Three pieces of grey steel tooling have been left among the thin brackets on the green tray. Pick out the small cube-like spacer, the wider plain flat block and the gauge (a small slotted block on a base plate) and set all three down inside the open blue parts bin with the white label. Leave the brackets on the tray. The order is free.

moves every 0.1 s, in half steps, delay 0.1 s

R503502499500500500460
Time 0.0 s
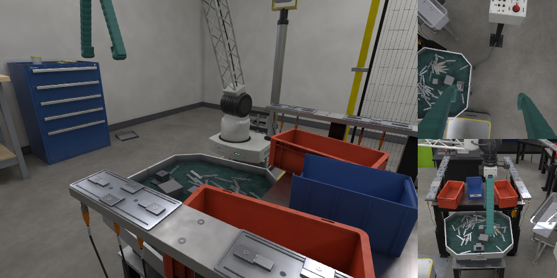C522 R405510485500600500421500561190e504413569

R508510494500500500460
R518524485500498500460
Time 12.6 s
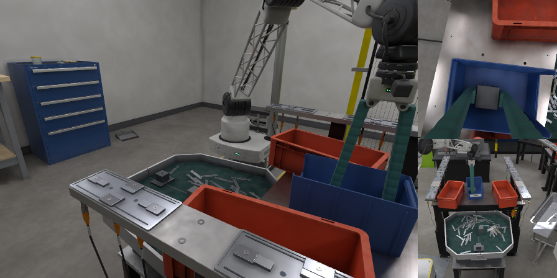C522 R595592375499600501416499555082e574449492

hold
hold
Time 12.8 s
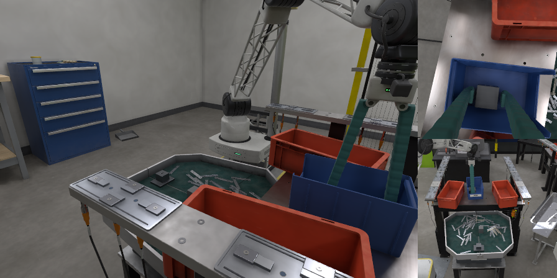C522 R595592375499600501416499555086e574449492

R501496498
R500482500498500499500
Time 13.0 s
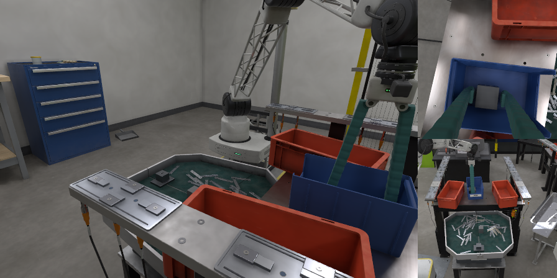C522 R595592375499600501416499555086e574449492

R498452499
R499420497
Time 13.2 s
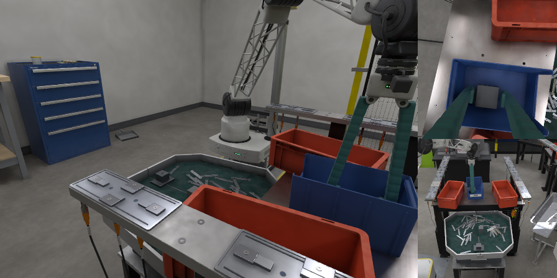C522 R595587375500600499416500555086e573447494

R501400496
R502394494
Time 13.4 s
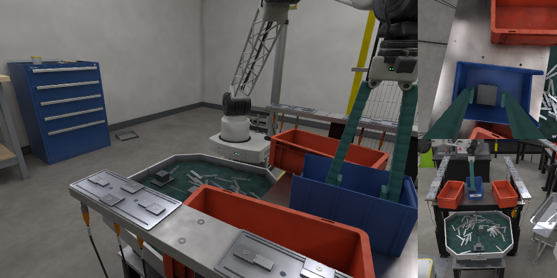C522 R595576374500600499416500555086e573445496

R483404507
R458418523503502499480
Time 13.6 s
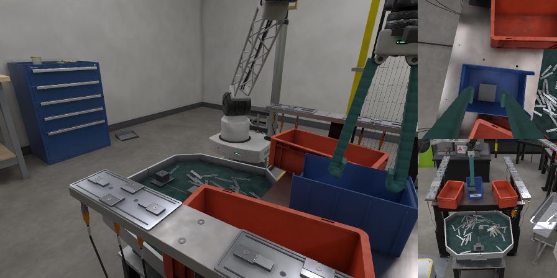C522 R594565375500600499416500555086e572443498

R431438539
R416466547
